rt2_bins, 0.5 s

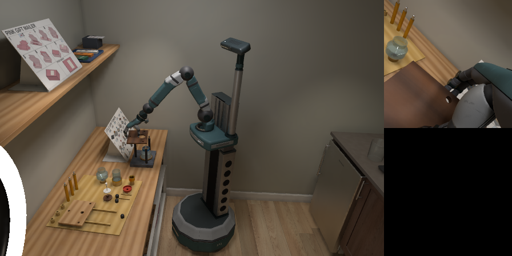R 562 -139 244, 2 5 -100, 93 -37 0, 61, tips 15 10 125, 24 86 126, 6 86 126. Base. Camera 1008 1598 1252, -41 -78 -47, -89 45 4

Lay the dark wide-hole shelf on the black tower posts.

0 128 129 128 128 128 128 131 128 128 128 128 128 128 128 128 128 130 128 101
